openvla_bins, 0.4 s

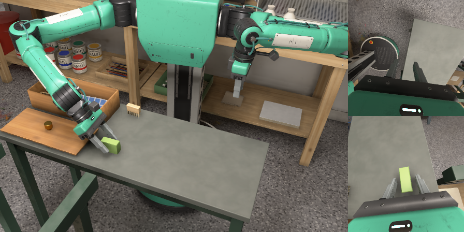R -221 95 1148, 59 74 33, -34 59 -73, 52. L 218 -88 1139, -2 78 63, -37 58 -73, 41. Base. Camera 831, 2 -78 -63

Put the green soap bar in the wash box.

129 126 125 146 96 167 122 128 128 128 128 128 128 95 128 128 128
